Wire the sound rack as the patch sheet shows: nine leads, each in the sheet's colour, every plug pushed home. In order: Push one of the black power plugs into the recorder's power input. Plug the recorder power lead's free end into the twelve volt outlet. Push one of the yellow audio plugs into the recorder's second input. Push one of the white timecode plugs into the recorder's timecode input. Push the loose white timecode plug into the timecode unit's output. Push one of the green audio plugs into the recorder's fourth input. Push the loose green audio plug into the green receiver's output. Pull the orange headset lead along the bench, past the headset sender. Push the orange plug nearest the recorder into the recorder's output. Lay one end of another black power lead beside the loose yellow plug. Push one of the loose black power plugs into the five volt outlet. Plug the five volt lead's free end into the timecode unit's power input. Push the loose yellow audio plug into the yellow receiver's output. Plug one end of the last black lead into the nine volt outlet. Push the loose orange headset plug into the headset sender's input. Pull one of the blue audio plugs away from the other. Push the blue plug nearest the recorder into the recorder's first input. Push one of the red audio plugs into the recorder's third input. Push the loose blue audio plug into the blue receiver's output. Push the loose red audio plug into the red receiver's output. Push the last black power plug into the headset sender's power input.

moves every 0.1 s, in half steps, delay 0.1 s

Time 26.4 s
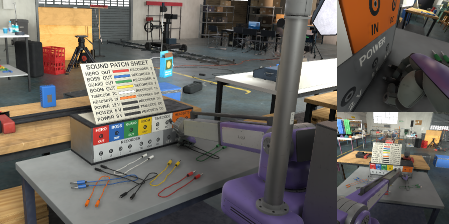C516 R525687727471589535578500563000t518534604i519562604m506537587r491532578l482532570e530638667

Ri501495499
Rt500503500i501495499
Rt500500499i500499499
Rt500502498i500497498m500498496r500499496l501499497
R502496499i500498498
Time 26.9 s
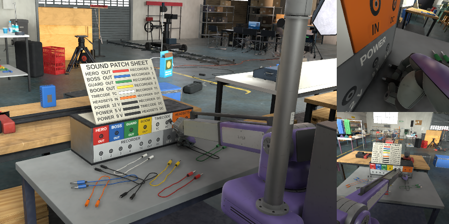C516 R525687727471589535578500563000t518534604i519558604m506537587r491532578l482532570e530638667

R502492499t500502500m500498496r500499496l501499496
R502488499m500498496r500499496l501499496
R502484499m500499496r500499496l501500497
R502482499r500499496
R502480499
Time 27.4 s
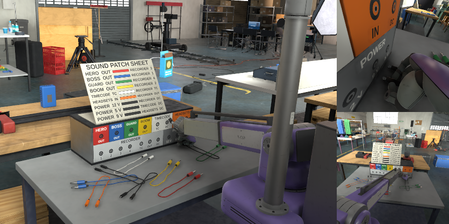C516 R525685727471589535578500563000t518536604i519559604m506534580r491530572l483531564e530636667

R502480499
R504480498
R504478498
R502478499
R500478500
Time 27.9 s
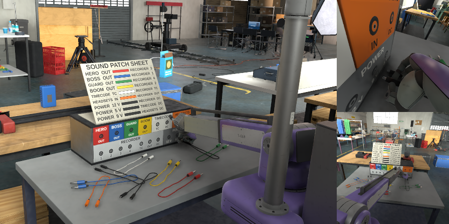C516 R525680727471589535578500563000t518536604i519559604m506534579r491530571l483531563e530631666

R500478500
R499480498
hold
hold
hold
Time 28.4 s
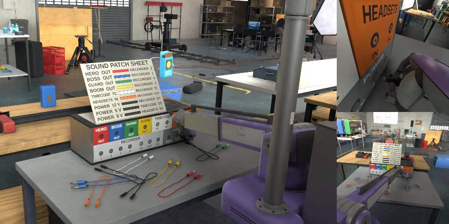C516 R525677727471589535578500563000t518536604i519559604m506534579r491530571l483531563e530629666

hold
R497498493499500503500t500504497i501496498m500499498r500500497l501500499
R489498485497500503500i501495498m500499496r500499496l501500497
R477496473496500506500t500505497m500499496r500499496l501500496
R468494466495500509500i501494498m500499496r500499496l501500497
R462494457491500510500m500499496r500500496l501500497
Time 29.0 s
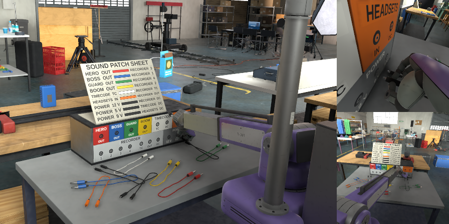C516 R521677723469589533578504563000t518536604i519558604m507533575r492529568l483531560e528628663

R456494453489500511500
R451494451490500513500m500500497r500500497
R449494457490500513500t500506496i501494496r500500497
R447496462490500513500t500507495i501492495m500500498
R444496465489500511500t500506496i501494496
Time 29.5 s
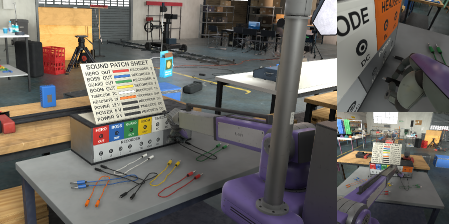C516 R509676712460588526577516562000t518536604i519558604m507532571r492529564l483531557e521624656

R450496469491502510500t500504497i501495497
R456496473493500509500t500505497
R465498480495500509500
R477498486496500506500
R490498491497500503500
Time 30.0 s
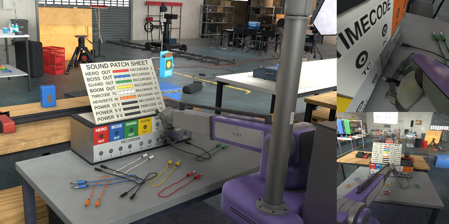C516 R497676705453586522576526560000t518537604i519558604m507532570r492529564l483531557e514623653

hold
hold
hold
R500496504
R497494508
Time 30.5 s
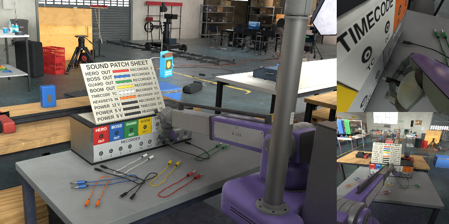C516 R496675705452585521575527560000t518537604i519558604m507532570r492529564l483531557e514623653

R496494510
R496492510
hold
hold
hold
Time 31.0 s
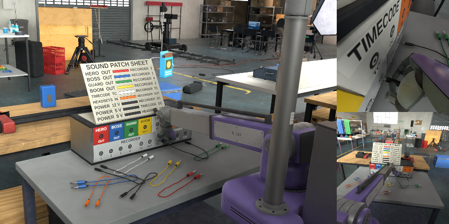C516 R495675707452586521575527560000t518537604i519558604m507532570r492529564l483531557e513622656

R500498500
R501498502
R500498504
R500496504
R497496503
R497496503
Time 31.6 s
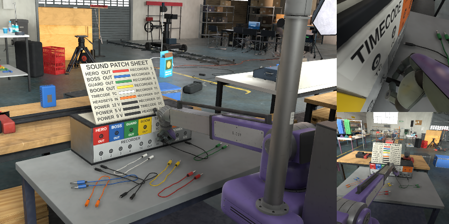C516 R494675708452586521575527560000t517537604i519558604m507532570r492529564l483531557e512622656

R495498504
R496498506t502505496
R502498499t502506496i501494497
R503498497t502507496i501493497
R503498497
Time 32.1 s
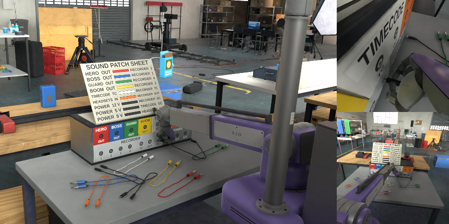C516 R494675708452585521575527560000t518537604i519558604m507532570r492529564l483531557e512622657

hold
Rt501507495
hold
Rt501505496i501496497
R500498500t500505496
R501498502
R499498503i501496498
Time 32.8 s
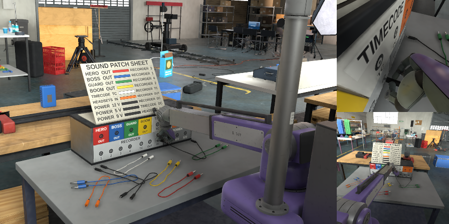C516 R494675708452586521575527560000t518537604i519558604m507532570r492529564l483531557e512622657

R499498503
R497498503t501505496i501494497
R497498503t502506496i501493497
R495498504t502508495i501492496
R495500504i501491495
